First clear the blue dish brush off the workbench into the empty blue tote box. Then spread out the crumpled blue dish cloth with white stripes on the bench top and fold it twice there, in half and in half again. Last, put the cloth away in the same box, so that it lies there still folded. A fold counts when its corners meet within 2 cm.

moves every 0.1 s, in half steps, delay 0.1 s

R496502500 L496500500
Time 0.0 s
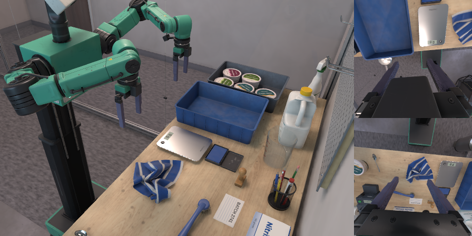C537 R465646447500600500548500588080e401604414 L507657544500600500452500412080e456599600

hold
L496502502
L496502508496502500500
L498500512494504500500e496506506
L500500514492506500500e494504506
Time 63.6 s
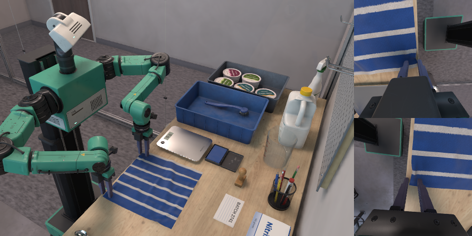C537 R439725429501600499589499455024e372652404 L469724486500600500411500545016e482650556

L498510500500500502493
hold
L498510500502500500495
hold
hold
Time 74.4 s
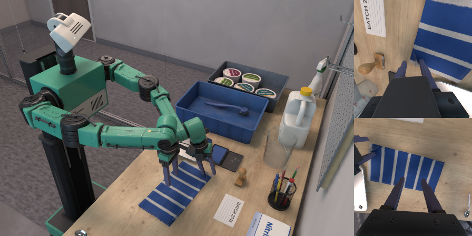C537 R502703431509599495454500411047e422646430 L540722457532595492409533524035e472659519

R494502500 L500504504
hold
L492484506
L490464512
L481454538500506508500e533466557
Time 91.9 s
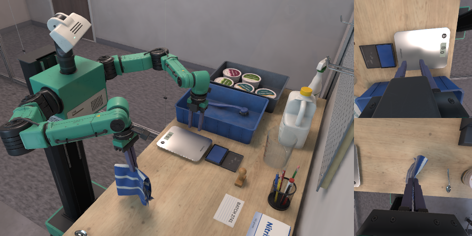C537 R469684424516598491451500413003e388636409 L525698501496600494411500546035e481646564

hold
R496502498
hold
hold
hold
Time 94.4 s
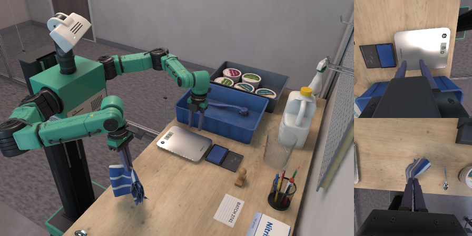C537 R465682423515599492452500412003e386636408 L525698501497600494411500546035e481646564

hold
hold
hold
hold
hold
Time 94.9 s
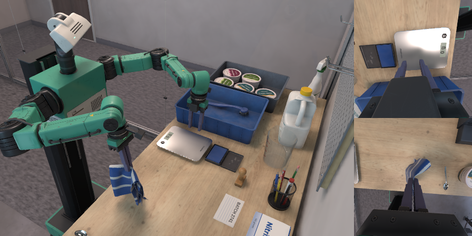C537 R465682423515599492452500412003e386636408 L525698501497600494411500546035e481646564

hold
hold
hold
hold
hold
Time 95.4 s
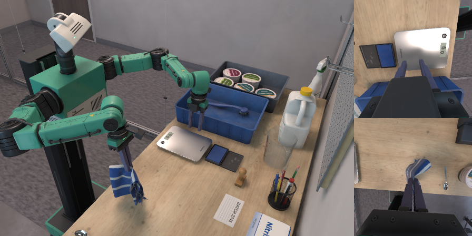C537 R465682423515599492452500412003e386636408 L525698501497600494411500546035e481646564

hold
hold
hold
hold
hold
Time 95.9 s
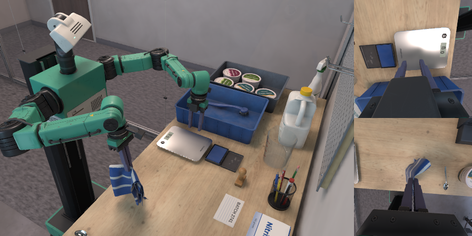C537 R465682423515599492452500412003e386636408 L525698501497600494411500546035e481646564

hold
hold
hold
hold
hold
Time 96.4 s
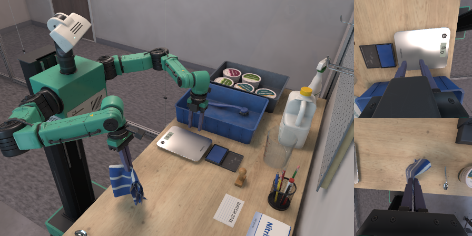C537 R465682423515599492452500412003e386636408 L525698501497600494411500546035e481646564

hold
R498502500
R498510502
R500524506
R504544516
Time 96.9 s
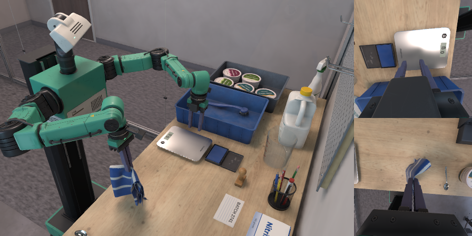C537 R465683423515599492452500412003e386637408 L525698501497600494411500546035e481646564

R511558528
R521550544
R527534557
R529526565
R529526565
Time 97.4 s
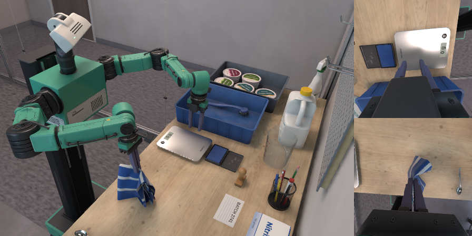C537 R470694432515599492452500412003e393639410 L525698501497600494411500546035e481646564

R529530563e561498533
R529534559
R527540555
R525544555
R525546553
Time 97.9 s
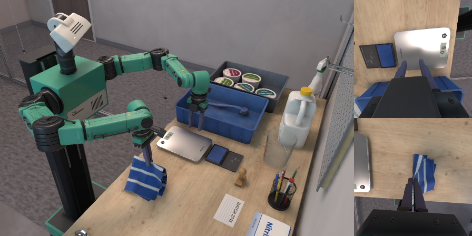C537 R480704451514599491452499412003e408639417 L525698501497600494411500546035e481646564

R523548552
R523546550
R521544548
R521544548
R521542546
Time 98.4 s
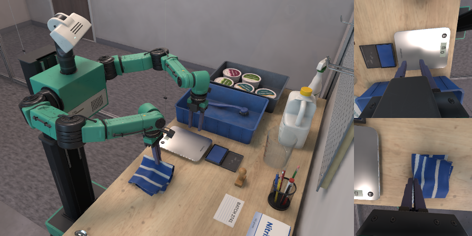C537 R488716465514599491452499412003e420645426 L525698501497600494411500546035e481646564

R519534540
R513526534
R508516522
R504510512500498498521
R500506504
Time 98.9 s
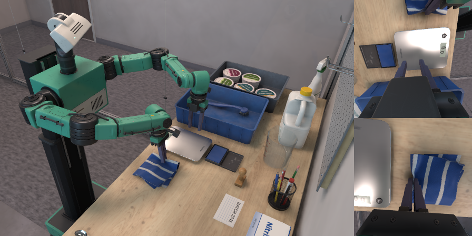C537 R493723474515599491452499412004e427649435 L524698501497600494411500546035e481646564

R498506500500500500500
hold
hold
hold
hold
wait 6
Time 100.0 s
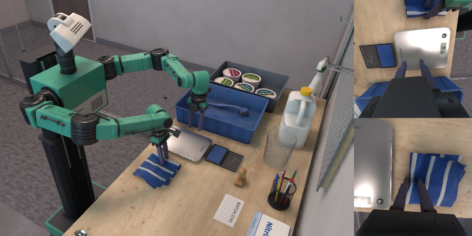C537 R493724474515599491452499412025e427649436 L525698501497600494411500546035e481646564

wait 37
R496500500
R496492500
R494480496500502500503 L492500500
R483462476500510500500 L468498507502500498500
R471448455500518500509 L442496513
R461446431500528500500 L418494518504502498500
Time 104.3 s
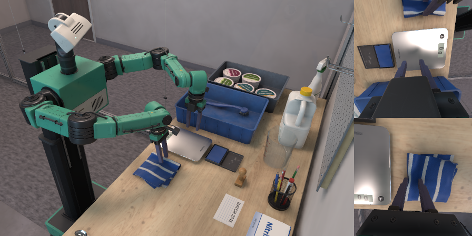C537 R491717471514599490448499415034e426647434 L521698502497600495411500546035e481646566

R452450415500534500506 L402492520506502498500e487492540
R450456407500536500500 L400496512508502498500
R452460405502538502509 L406502498
R456466401508542506500 L415510474504500500500
R460474399514546508509e455498467 L425516450
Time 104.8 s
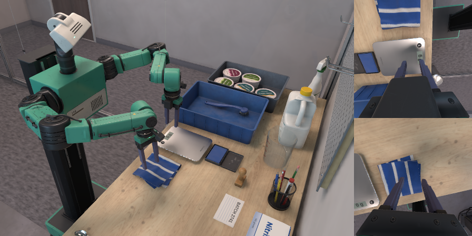C537 R479704449511599488424501435049e411640419 L497697504500600499412501548035e477645577

R464482399518548510500e461500475 L434522425502500502500
R466486401518548512509 L440526411
R470488401518546510500 L444528407e514496414
R472490409518544508504 L448528409
R477492430514534506500 L461522431
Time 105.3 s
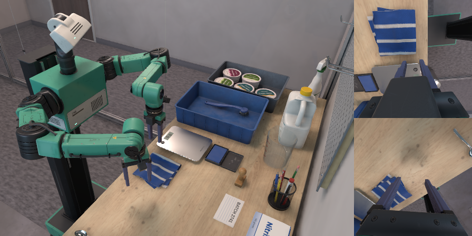C537 R471699422501600503403502475071e398641411 L481703483500600501412499548035e481644559

R483494458508522506500 L473514457
R490498482 L488508482
hold
hold
L496500498
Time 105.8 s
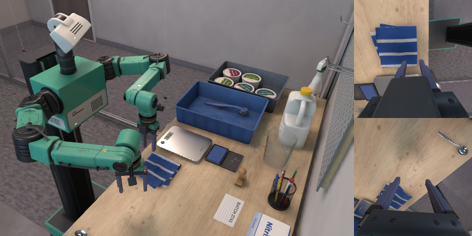C537 R468698414498600509401499488071e396643410 L476706475500600500412500548035e482644549

R496502498500500500460
R496502498500500500460
R496502500500500498460
R496502502500500498473
hold
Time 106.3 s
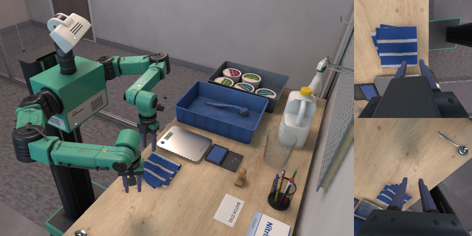C537 R468698414499600509401500488031e395643409 L476706475500600500412500548035e482644549

hold
hold
hold
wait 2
R500506506498508500500
R506514516496516500496
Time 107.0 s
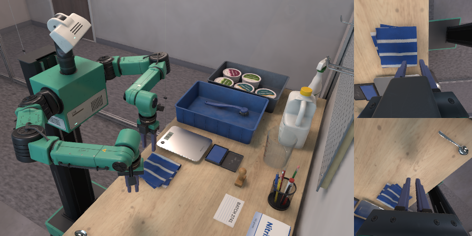C537 R468698414499600509401500489013e395643409 L476706475500600500412500548035e482644549

R515528534494532502500
R523538550492546502495
R527542555490552502500
R527544555490554500500
R525544553492554500500
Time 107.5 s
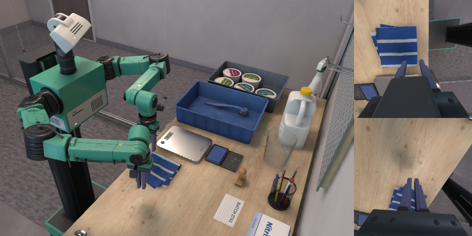C537 R475707425499600502403498526007e402643412 L476706475500600500412500548035e482644549

R523542550492548500493
R519544542494530500500
R517546536
R509534524
R502520514
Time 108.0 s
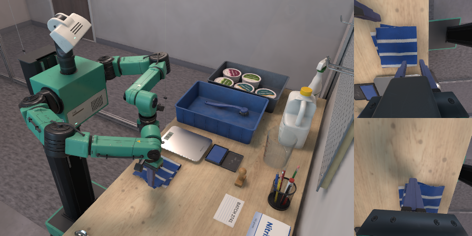C537 R481718436497600497415499552000e412647419 L476706475500600500412500548035e482644549

R498510506
hold
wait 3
R496504498
R496510498
R496520498
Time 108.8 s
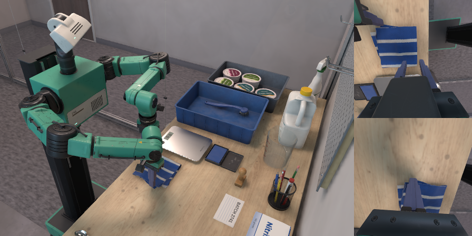C537 R482720438498600497415500552000e414648420 L476706475500600500412500548035e482644549

R498526498
R498520498
R496512498
R500508498
R506508498
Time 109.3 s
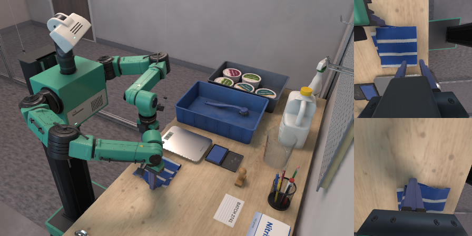C537 R482724438498600497415500552000e414650420 L476706475500600500412500548035e482644549

R510508498
R512508498
R514508498
R514508498
R508508498
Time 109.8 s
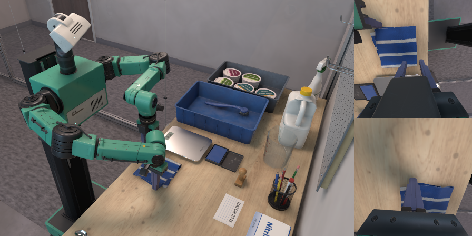C537 R486724438498600497415500552000e417651422 L476706475500600500412500548035e482644549

R504508498
hold
hold
hold
R500508498
R504508496
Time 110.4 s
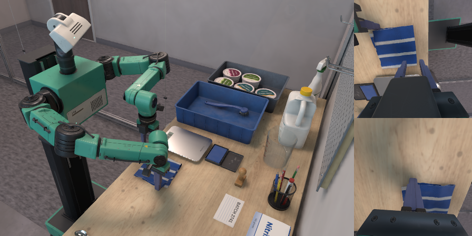C537 R488724437498600497415500552000e418651424 L476706475500600500412500548035e482644549

R508508496
R512508496
R514508496
R514508496
R510508498
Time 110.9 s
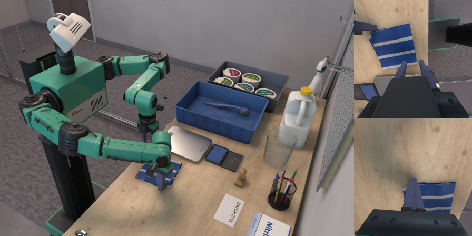C537 R491724437498600497415500552000e421652426 L476706475500600500412500548035e482644549

R506508498
hold
hold
hold
L498506490498500496496
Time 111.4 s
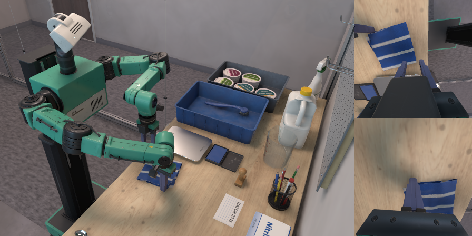C537 R493724436498600497415500552000e422653429 L476706475500600500412500548035e482644549

L496514480496500490484
L493526460492500482500
L491534442485500472490
L491538434483500468500
L489538434483500468491
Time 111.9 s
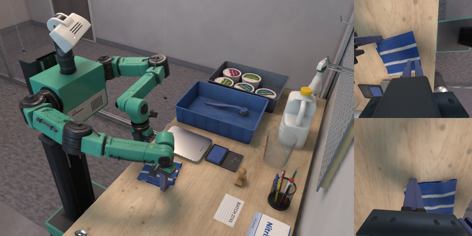C537 R493724436498600497415500552000e422653429 L475711465516598492413518547009e481646543

L491538440483500472500
L493538450485502476500
L495538470492502486500e493514476
L500534486e498512490
L500524494e500512498
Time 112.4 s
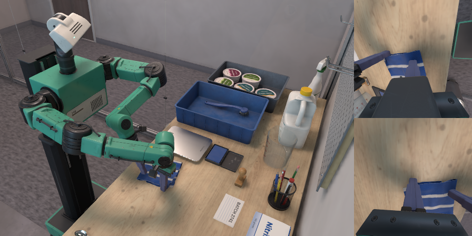C537 R493724436498600497415500552000e422653429 L473721453534592482419538544000e478650532

L500516498e502508504
Le502500506
hold
hold
hold
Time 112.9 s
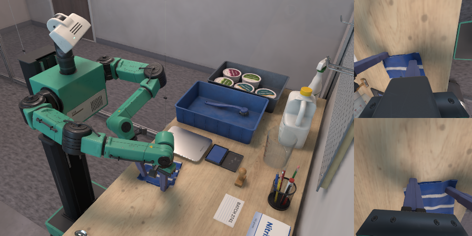C537 R493724436498600497415500552000e422653429 L474723453534592481419539544000e478651531

R498508498
R500508498
R506508496502500500500
R512508496502500498500
R514508496502500498500
R512508498502500498500
